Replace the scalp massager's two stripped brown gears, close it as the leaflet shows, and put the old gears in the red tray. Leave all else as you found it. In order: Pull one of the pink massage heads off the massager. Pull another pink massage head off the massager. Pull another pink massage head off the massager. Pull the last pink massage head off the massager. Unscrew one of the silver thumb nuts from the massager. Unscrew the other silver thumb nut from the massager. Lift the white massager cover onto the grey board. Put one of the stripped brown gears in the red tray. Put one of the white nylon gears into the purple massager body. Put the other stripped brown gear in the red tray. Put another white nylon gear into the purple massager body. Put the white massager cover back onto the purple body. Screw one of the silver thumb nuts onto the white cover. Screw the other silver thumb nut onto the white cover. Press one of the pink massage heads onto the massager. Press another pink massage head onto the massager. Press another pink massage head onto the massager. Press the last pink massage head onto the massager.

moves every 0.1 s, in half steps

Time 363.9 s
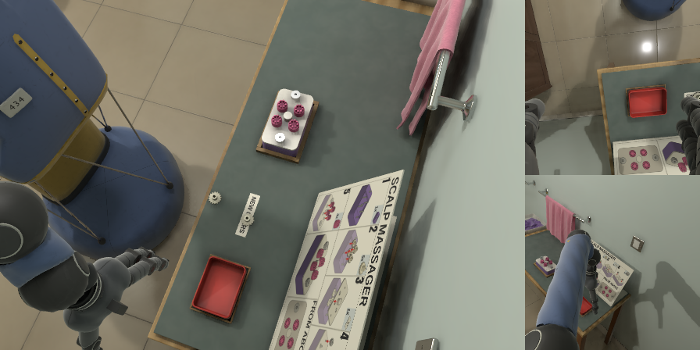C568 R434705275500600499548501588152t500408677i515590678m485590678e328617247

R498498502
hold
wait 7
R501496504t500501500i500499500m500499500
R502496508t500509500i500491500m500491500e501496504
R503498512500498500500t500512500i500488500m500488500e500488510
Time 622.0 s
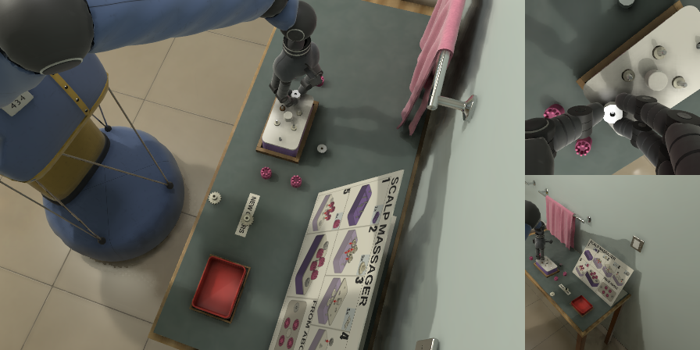C568 R510757410500600500418500443011t500479677i515513678m485512678e426618353

R498498500500416500500e502502498
R498498500500416500500e502504498
R498498500500414500500e503506495
R498498500500414500500e500502500
R498498500502416500500e500498502
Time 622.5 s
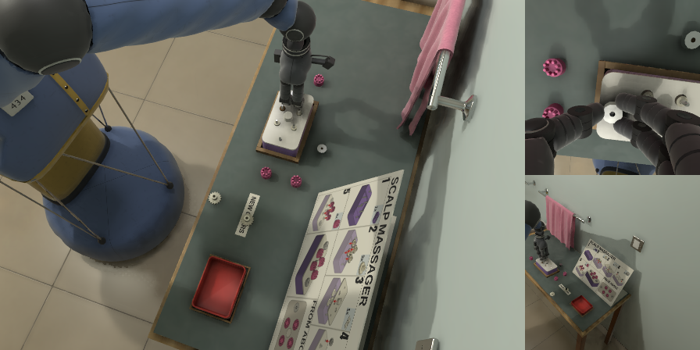C568 R510757410500600500475500403011t500479677i515513678m485512678e426618352

R498498502500416500500e500498502
R498498500500414498500e503506495
R498498500500414500500e501504496
R498498500500414500500e503504495
R500498502500420500500e503504497
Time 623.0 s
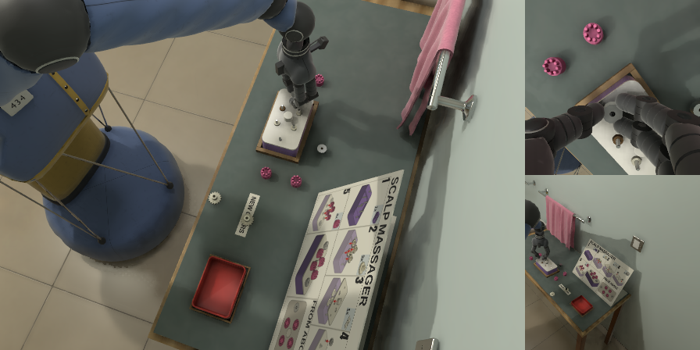C568 R510757410500600500557500418011t500479677i515513678m485512678e425617352

R498498500500434500500e505508493
R498498500500454500500
R498498502500476500500
R498498502t500508496i500494498
hold
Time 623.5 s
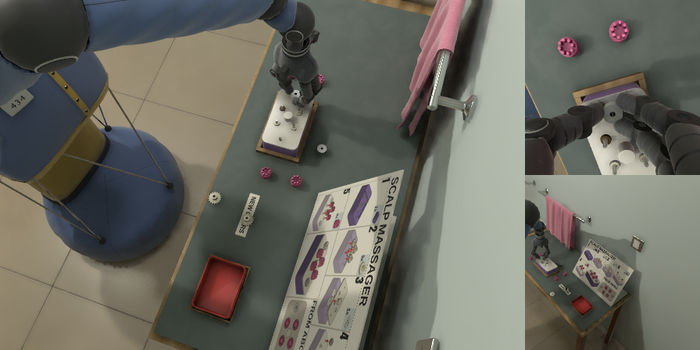C568 R510757410500600500578500437011t500479676i515513678m485512678e425617352

hold
Rt500504499i500497499m500497499
Rt500501500i500499500m500499500
Rt500499500i500501500m500501500
Rt500498500i500503500m500503500
Rt500496500i500504500m500504500
Rt500493500i500510500m500511500
Rt500496500i500510500m500512500
Rt500500501i500507500m500508500
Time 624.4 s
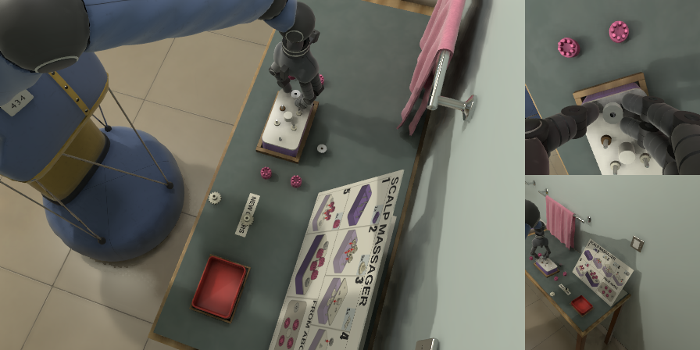C568 R510757410500600500578500437025t500473676i515520678m485520678e425617352

Rt500502500m500503500
hold
R498498500500510500500m500499500
R498498500500530500500
R500498500500558500500
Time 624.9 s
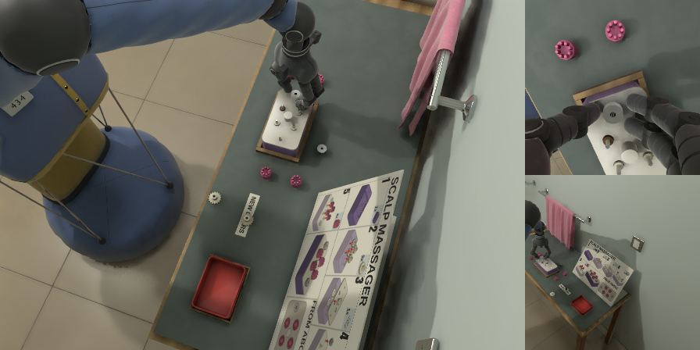C568 R510757410500600500571500430028t500474676i515525678m485525678e426618351

R500498500500584500500
R498498500500600500500
R496498501500606500500
R498498500500606500500
R498498500498606500500
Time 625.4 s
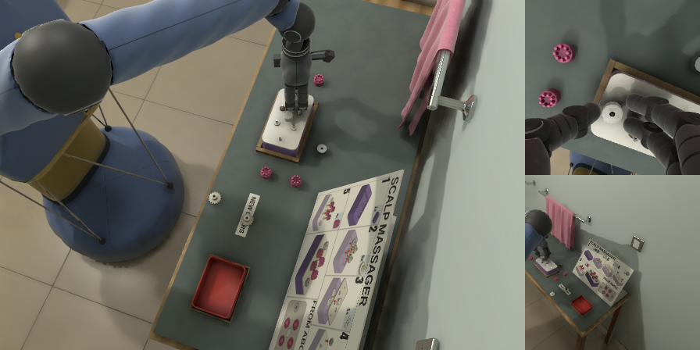C568 R510757410501600501491501400028t500474676i515525678m485524678e431627341

R498498502498606500500
R498498502498606500500
R498500500500606500500
R498500500500606500500
R498498502498606500500e519542486
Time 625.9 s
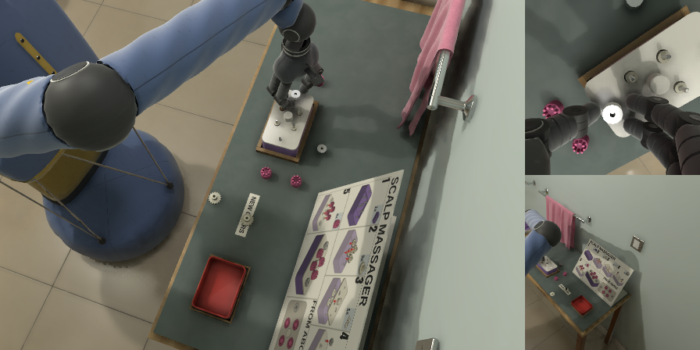C568 R510757410501600500417501443028t500474676i515525678m485524678e436639333

R498498502498606500500
R498498502498606500500
R498500500500604500500
R500498500500602500500e512538489
R498498500500602500500
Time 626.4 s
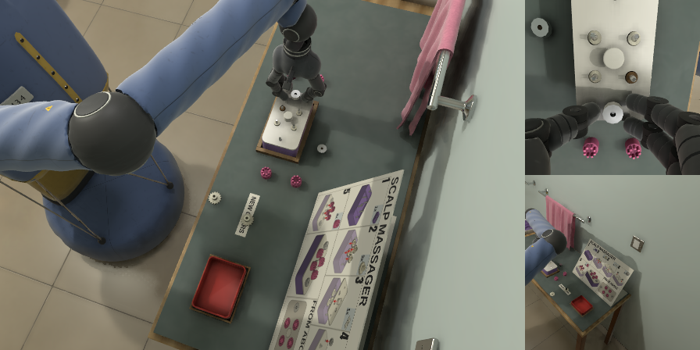C568 R510757410500600500407500536028t500474676i515525678m485524678e440649329

R498498502500602500500
R498498502500600500500
R498498502498600502500e511532495
R498498500498596502500
R498498502500592500500e500500500
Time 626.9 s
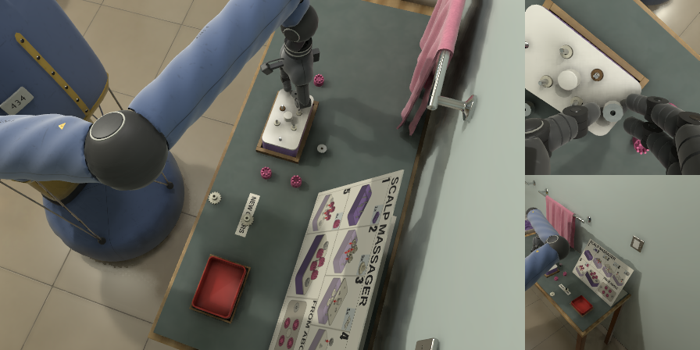C568 R511756410499600500473500596028t500474676i515525678m485524678e443658326

R496500501500592500500e498498498
R496496501500596500500
R498498500500596500500e502506498
R500500500500594500500e500496500
R498496502500590500500
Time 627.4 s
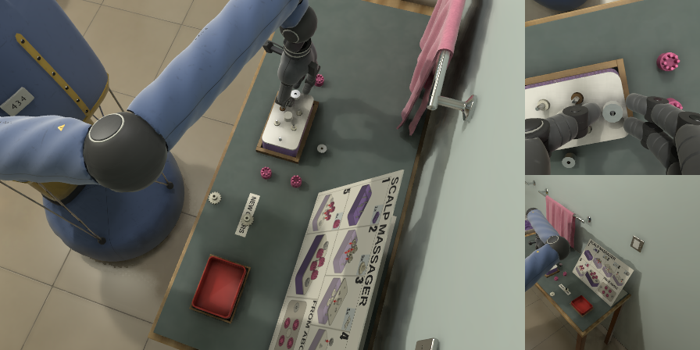C568 R510756409499600500563500578028t500475676i515525678m485524678e442657326

R498500502500590500500e502506498
R500498500500588500500e498492502
R498496500500576500500e493478506
R498498500500562500500e492472508
R498498500500538500500e493476508
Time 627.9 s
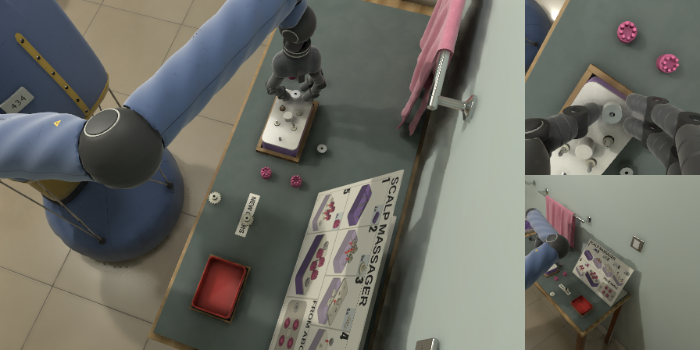C568 R510757409499600500599501516028t500474676i515525678m485524678e441654327

hold
hold
hold
Rt500502500i500498500m500497500
Rt500504500i500495500m500495500
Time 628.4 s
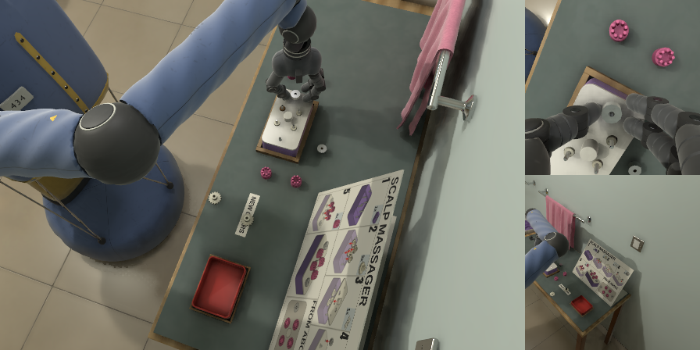C568 R510757409499600501599500510027t500475676i515524678m485524678e441652327

Rt500504500m500495500
Rt500504500i500495500m500495500
Rt500499500i500495500m500495500
Ri500495500m500495500
Ri500495500m500495500
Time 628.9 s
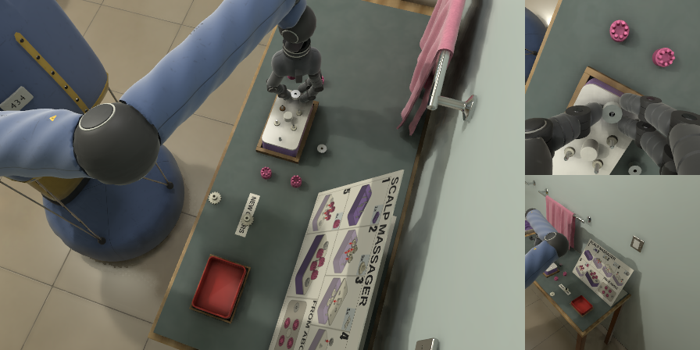C568 R510757409499600501599500511017t500477677i515517678m485516678e441652327

Ri500495500m500495500
Ri500495500m500495500
Ri500495500m500499500
Rt500502500i500499499m500498499
Rt500505499i500497498m500496498
Rt500508497i500495497m500493497
Rt500505498i500495498m500495498
Rt500505498i500495498m500494498
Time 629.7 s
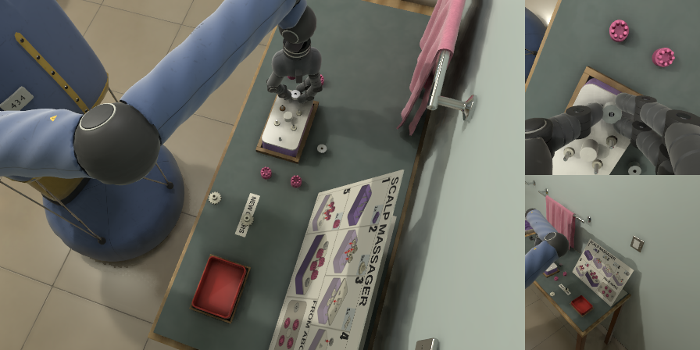C568 R510757409499600501599500511012t500478676i515512678m485512678e441652327

R498496500500484500500e492476510
R498496500500460500500e486456519
R496496501500434498500t500506498
R498496500500412500500t500507498i500494498m500494498e488464519
R500498500500406500500t500508498
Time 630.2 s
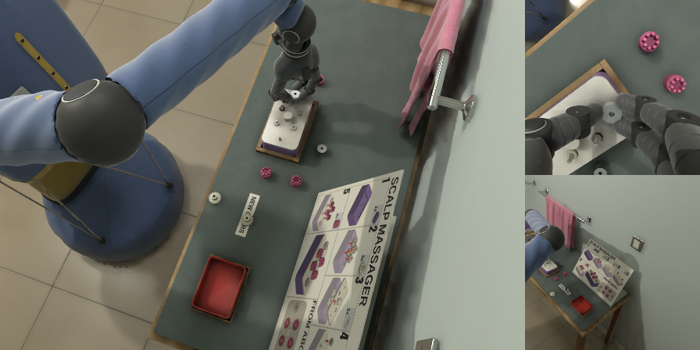C568 R510757409499600500585500553011t500478676i515512678m485511678e438643331

R500498500500410500500i500493498m500493498
R498496500500410500500t500508497m500493497
R498498500500404500500
R500498500500396500500
R498498500500394500500
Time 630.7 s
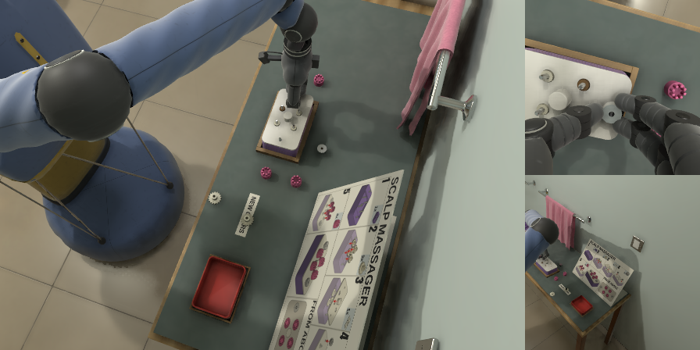C568 R510757410499600500504500600011t500478676i515512678m485511678e435635336

R498498500500394500500e483462532
R500498500500394500500
R500498500500394500500e480460537
R500498500502392500500
R500498500502394500500
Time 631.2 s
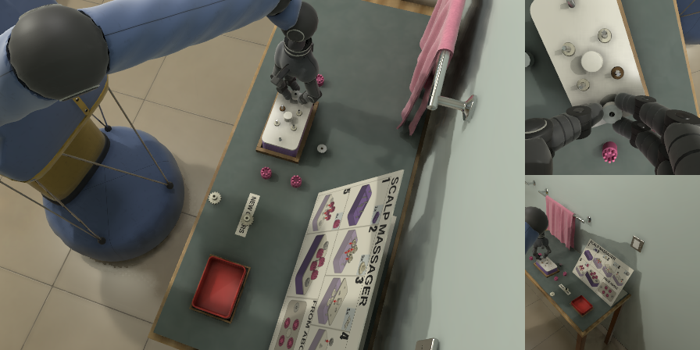C568 R510757410499600500419500559011t500478676i515512678m485511678e430624346

R500498500500394498500e479464544
R500496502500396498500
R498496502500402498500e492488518
R500498502502410500500e503506493
R500498500502414500500e506508489
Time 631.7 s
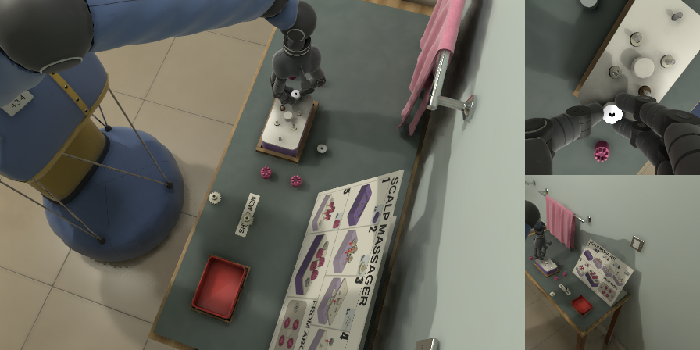C568 R510757410500600500403500474011t500479676i515512678m485511678e426618353

R500498500500416500500e505506493
R498498502500416498500e502502502
R498498502500414500500e498500502
R500498502500414500500e499500504
R500498502500416500500e503504495
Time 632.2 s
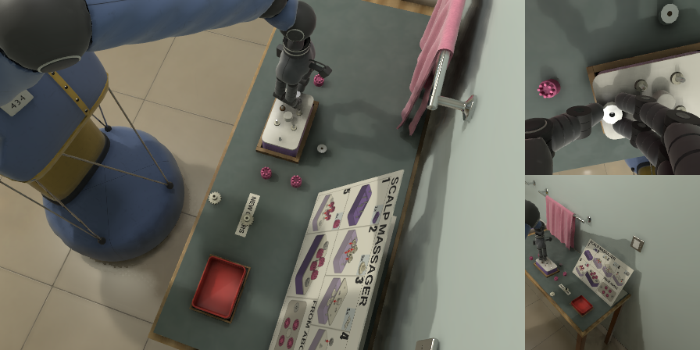C568 R510757410500600500443500418011t500479676i515512678m485511678e425617353

R498498502500414500500e501502496
R498498502502414500500e503504495
R498498502500414500500e503504493
R498498502500416500500e503504495
R498498502500416500500e503506493
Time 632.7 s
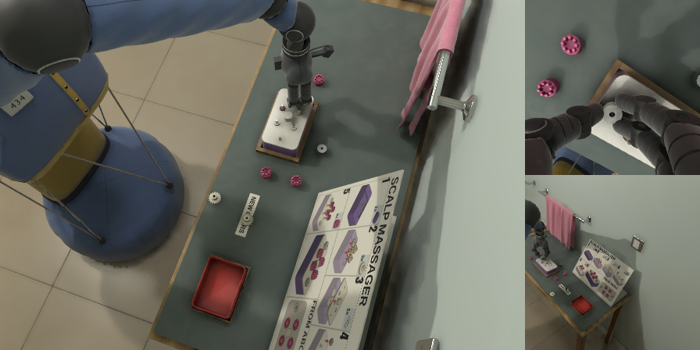C568 R510757410500600500526500403011t500479676i515512678m485511678e425617352

R498498502500414500500e498500500
R498498502500418500500e500502500
R498498502500430500500e502502500
R498498502502448500500
R498498502500472500500
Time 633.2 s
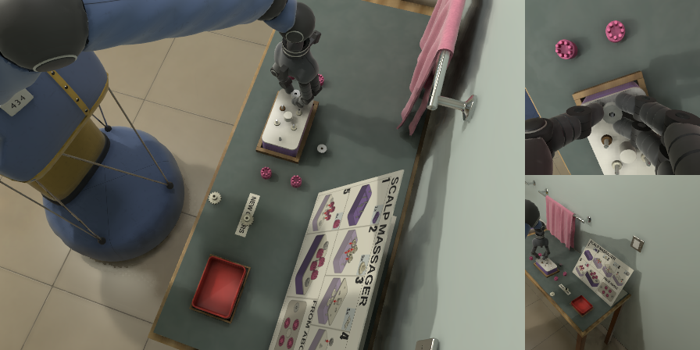C568 R510757410500600501577500436011t500479676i515512678m485511678e425616353

R498498500500492500500
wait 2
Rt500505499i500495498m500496499
Rt500501500i500499500m500499500
Rt500499500i500501500m500501500
Rt500498500i500502500m500502500
Rt500497500i500504500m500503500
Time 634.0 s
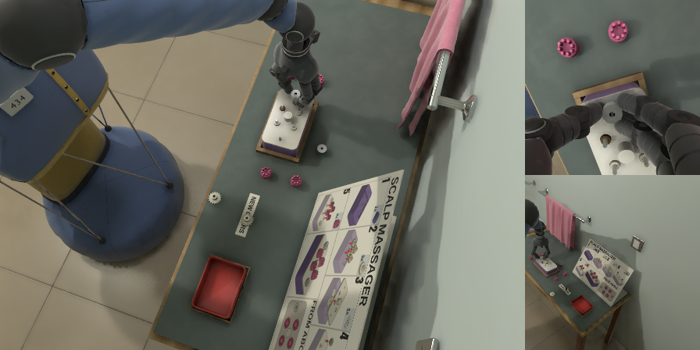C568 R510757410500600501578500437015t500477676i515514678m485513678e424616353

Rt500494500i500507500m500507500
Ri500512499m500513499
Rt500498500i500509500m500510500
Rt500502500i500505500m500506500
Rm500501500
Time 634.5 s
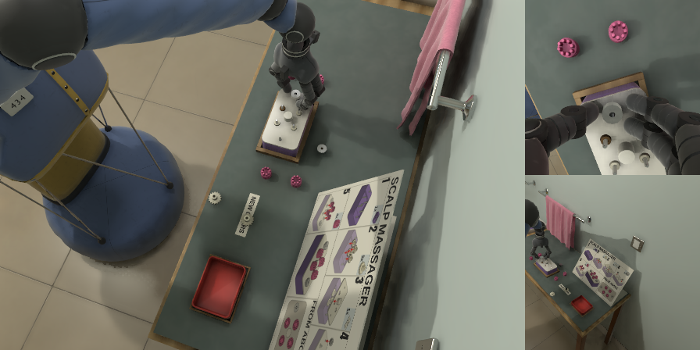C568 R510757410500600501577500437030t500472676i515525678m485525678e425616353

R498498502500506500500
R498498502500526500500e514522479
R498498500500550500500e525540458
R500498498500578500500
R498498500500598500500
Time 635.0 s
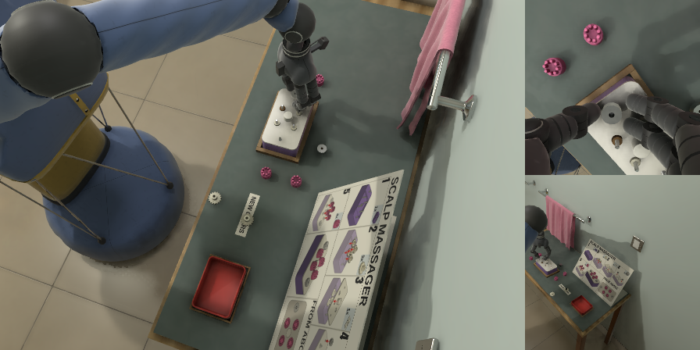C568 R510757410500600501543501410028t500474676i515525678m485524678e428622346

R497498503498606500500
R497498503498606500500
R498498502500606500500
R498498500500606500500
R498498500498606500500
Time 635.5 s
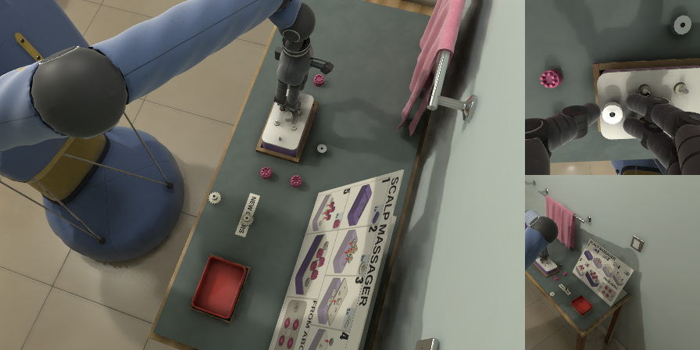C568 R510757410501600501457501410028t500474676i515525678m485524678e434633337

R498498502498604500500
R498498502500596500500e514530491
R498500500500588500500
R498498502498592500500
R498500500498600500500e518538490
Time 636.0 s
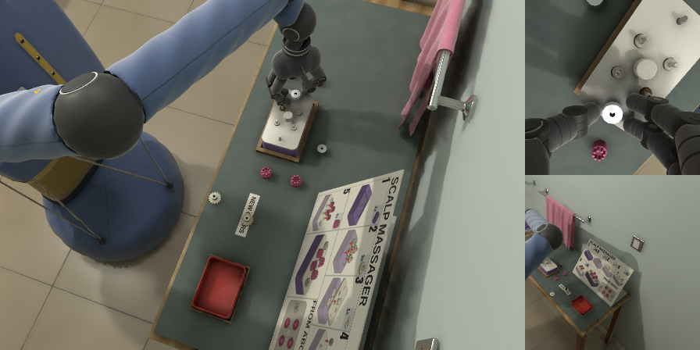C568 R510757410500600500401500486028t500474676i515525678m485524678e438642333

R500498500500602500500
R500498500500602500500
R498498500500602500500
R497498503500602500500e512536491
R496498501500602500500
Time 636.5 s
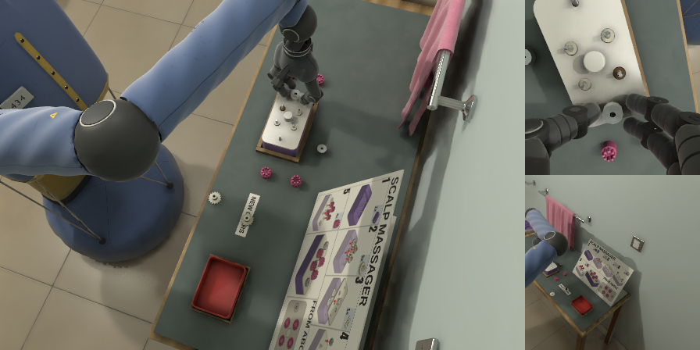C568 R510757410500600500430500572028t500474676i515525678m485524678e441652328

R498498500498602500500
R498498500500598502500
R498498502500594500500e509528496
R498498500500590500500e504512499
R498498502500588500500e500498502
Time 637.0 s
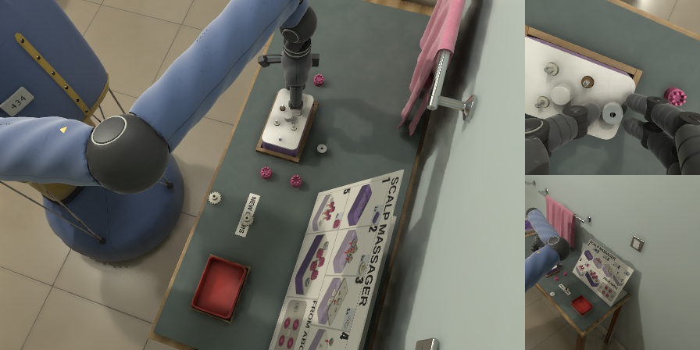C568 R510757410500600500502500600028t500474676i515525678m485524678e443658326

R498498502500588500500e497490505
R498498500500590500500
R498498500500588500500e503514497
R500498500500590500500e500496500
R500498502500596500500e500498500
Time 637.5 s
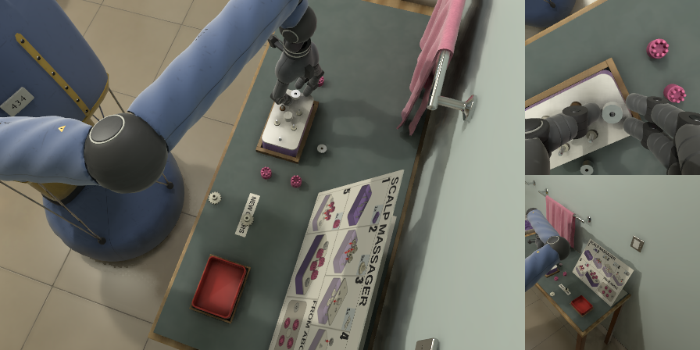C568 R510757409500600500580500559028t500474676i515525678m485524678e443657326

R498498502500594500500e503510497
R498500500500578500500e500498500
R498496500500558500500e493474506
R496496501500532500500
hold
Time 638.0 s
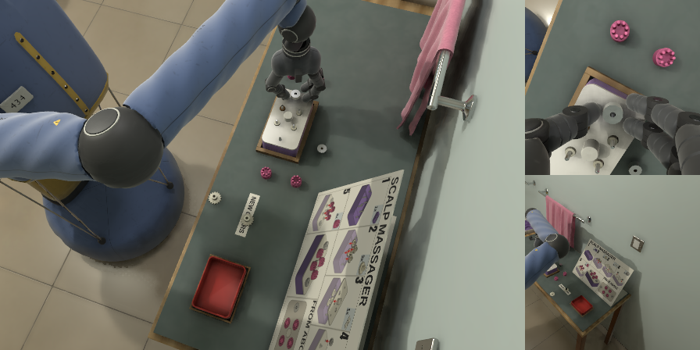C568 R510757410499600500600501510028t500474676i515525678m485524678e442654326

hold
hold
Rt500504500i500495500m500496500
R498498502
Rt500504500i500495500
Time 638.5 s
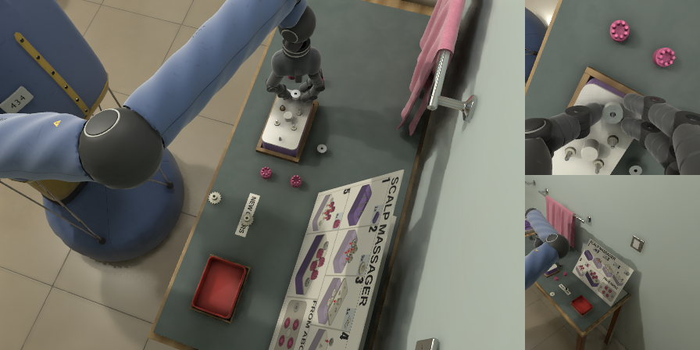C568 R510757409499600500599501510022t500477676i515522678m485522678e442654326

Rt500504500i500495500m500496500
Rt500499500i500495500m500496500
Ri500495500m500496500
Ri500495500m500496500
Ri500495500m500496500
Ri500495500m500496501
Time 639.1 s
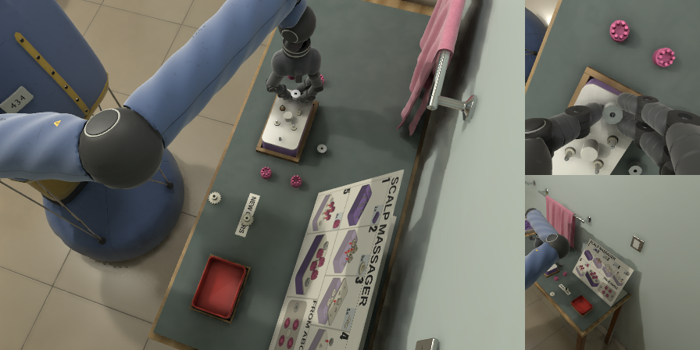C568 R510757409499600500599501510015t500477676i515514679m485515678e442655326

Ri500500499m500496500
R498498500500496500500i500498499m500500499e497492503
R498498500500476500500t500504499i500495498m500498498e492474510
R498498500500452500500t500507498i500493498m500496498
R498496502500426500500
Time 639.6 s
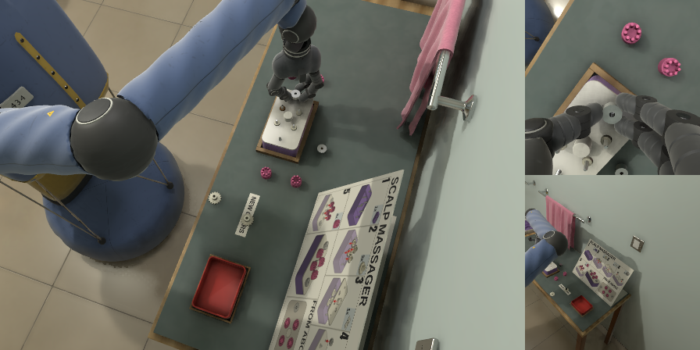C568 R510757409499600500594501534012t500478676i515513678m485513677e440650328

R498496500500408500500t500507497i500492497m500495498e489468515
R498498500500400500500
R498496500500398500500e488462519
R500496500500396500500t500507498
R500496500500396500500m500496499e485460524
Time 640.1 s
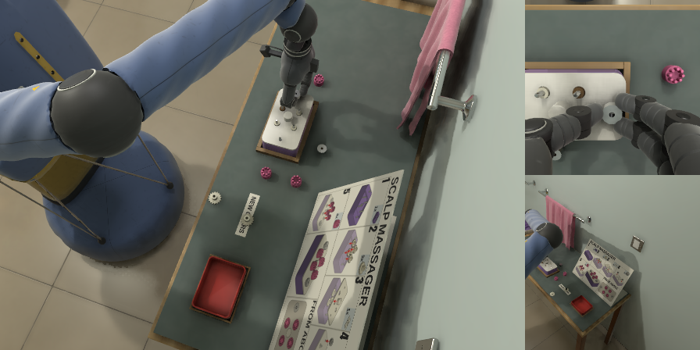C568 R511757410499600500529501596011t500478676i515512678m485512677e437640333

R498496500502394500500
R498496500502392500500e482460529
R498496500500394500500
R498496502500394498500
R498496502500394498500e481460535
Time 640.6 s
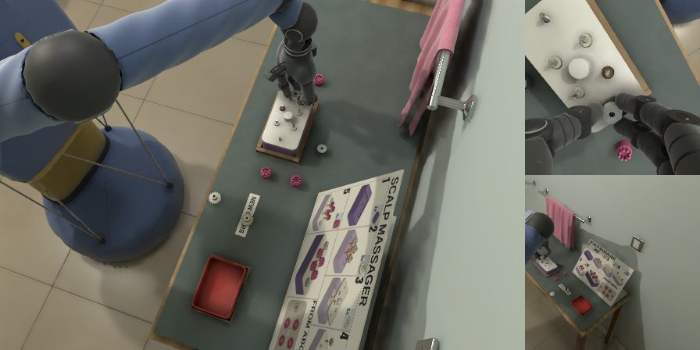C568 R510757410499600499445500583011t500479676i515512678m485512677e432629341

R498496500500394500500
R498496500500394500500e478462542
R500496500502394500500
R498496500500400500500
R498496500500408500500e488480527
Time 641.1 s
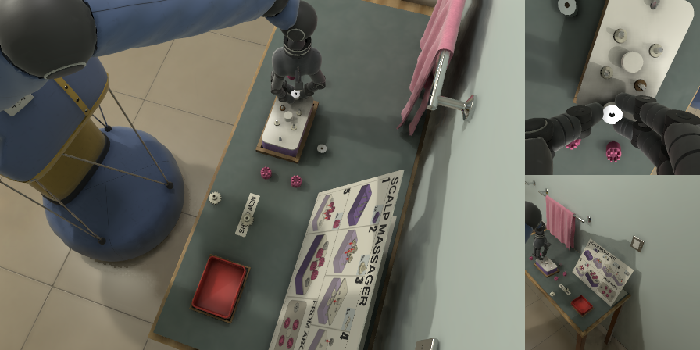C568 R510757410500600499400500494011t500479676i515512678m485512677e427619352

R498496500502414500500e497496505
R498496500502416500500e503502495
R498496500500416498500e503504495
R498496502500414498500e503504495
R498496502500414500500e502502500
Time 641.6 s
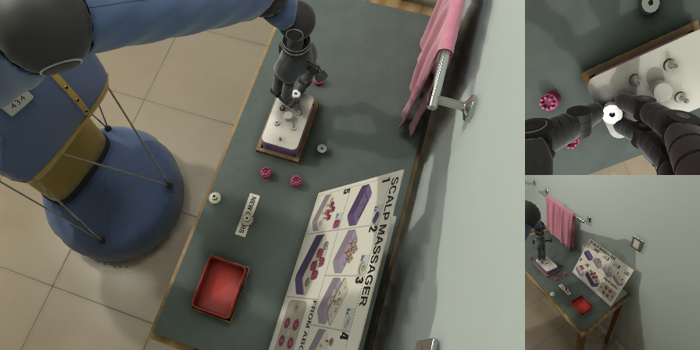C568 R510757410500600500433500425011t500479676i515512678m485512677e426618352

R498496500500414500500e503504497
R498496502500414500500
R498496500500414500500e500502500
R498496500500416500500e501502496
R498498500502416500500e505506493
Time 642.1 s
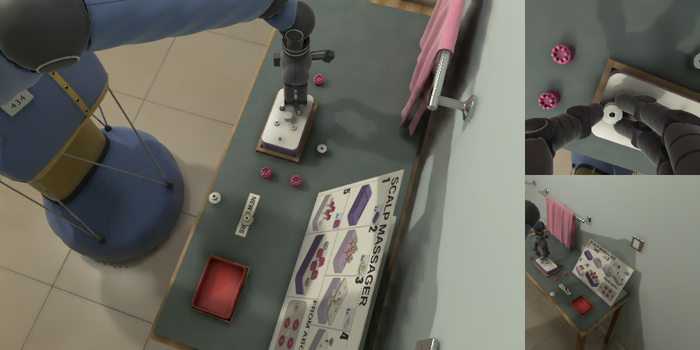C568 R510757410500600500506500400011t500479676i515512678m485512677e425617353

R498496500500414500500e503504495
R498496500500414500500e503504497
R500496500500416500500e502502500
R500496500500426500500e505506493
R500496500500442500500e509514484
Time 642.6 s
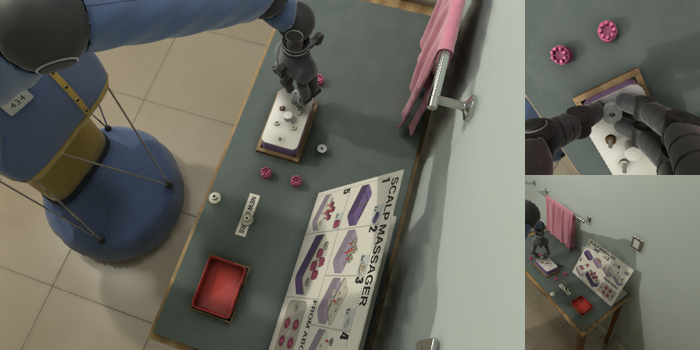C568 R510756410500600500571500429011t500479676i515512678m485512677e425617352

R498498500500466500500
R498498500500486500500
Rt500504498i500494498m500498499
hold
hold
Rt500504499
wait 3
Rt500503499i500497499m500499500
Rt500501500i500499500m500499500
Rt500498500i500501500m500501500
Rt500497500i500503500m500503500
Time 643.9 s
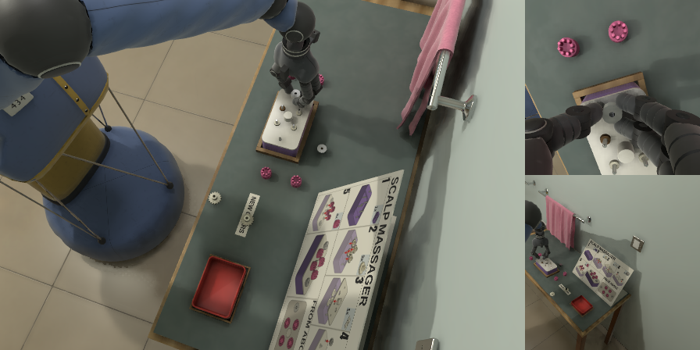C568 R510756410500600500578500437013t500477676i515513679m485513678e426618351

Rt500496500i500504500m500504500
Rt500495500i500509500m500510500
Rt500498500i500510499m500509500
Rt500501500
Ri500504500
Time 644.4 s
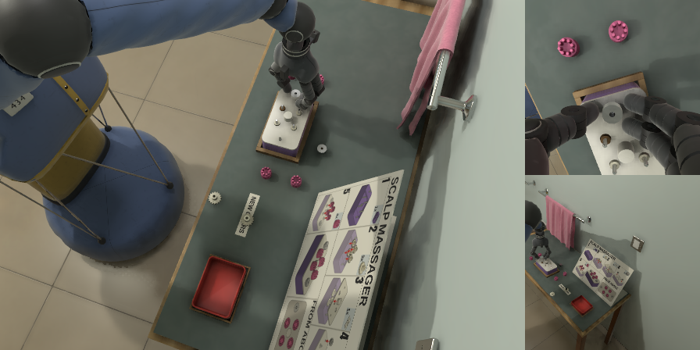C568 R510756410500600500578500437028t500473676i515523678m485523678e426618351

hold
R498496500500510500500
R498496500500530500500
R498498500500556500500
R498498500500584500500
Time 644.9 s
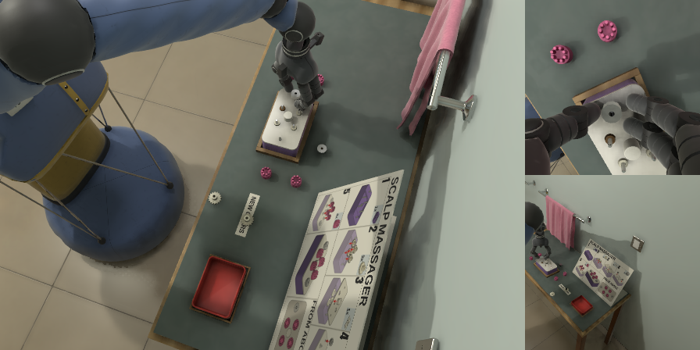C568 R510756410500600501562500422028t500474676i515525678m485524678e427620348

R498498500500600500500
R498498500500606500500
R497498503500608500500
R498498502498608500500
R498498502498606500500
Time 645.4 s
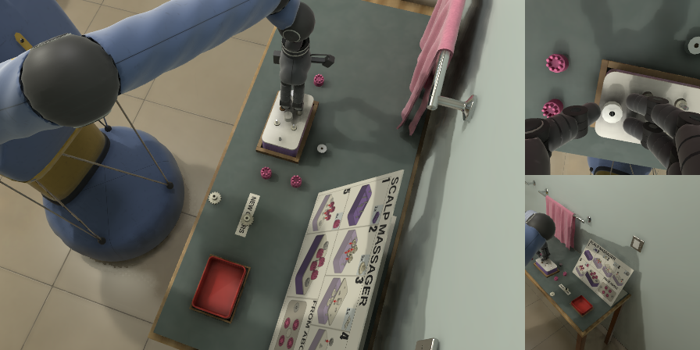C568 R510756410500600501481501402028t500474676i515525678m485524678e433630338

R498498502498606500500
R498498500500606500500
R498500500500606500500
R498500500498606500500
R498498502498606500500
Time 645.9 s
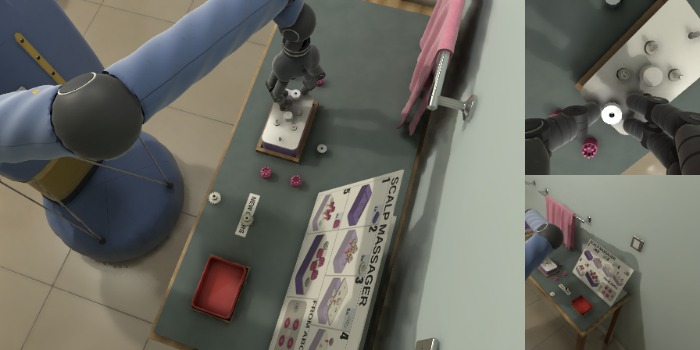C568 R510756410500600500405500470027t500474676i515524678m485524678e438642332

R498498502498606500500e516538488
R500498500500604500500
R498498502500602500500
R498498500500602500500
R497498503498602500500e511536494
